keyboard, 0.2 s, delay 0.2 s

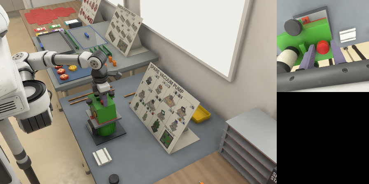R -188 723 896, 0 100 0, 45 0 -89, 37. Base. Camera 953, -2 60 80, 100 3 0

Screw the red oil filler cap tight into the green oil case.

> q23
